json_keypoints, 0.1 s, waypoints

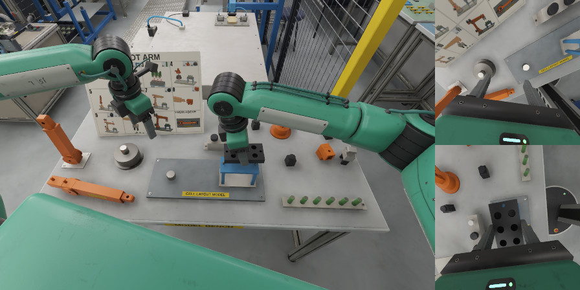R 474 53 153, 8 -25 -96, -96 -29 0, 58. L 448 346 192, 0 -1 -100, -42 -91 1, 74. Base. Head 17 52. Camera 127 25 623, 59 18 -79, 29 -96 0
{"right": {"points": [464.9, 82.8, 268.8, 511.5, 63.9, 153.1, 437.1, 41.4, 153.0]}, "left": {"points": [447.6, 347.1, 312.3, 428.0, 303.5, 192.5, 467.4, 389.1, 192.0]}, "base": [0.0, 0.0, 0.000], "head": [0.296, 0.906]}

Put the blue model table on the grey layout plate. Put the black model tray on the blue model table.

{"right": {"points": [456.0, 89.1, 261.4, 496.5, 68.2, 145.4, 431.1, 50.8, 145.4]}, "left": {"points": [446.8, 346.1, 312.2, 427.5, 302.9, 192.3, 467.9, 387.9, 192.1]}, "head": [0.294, 0.906]}
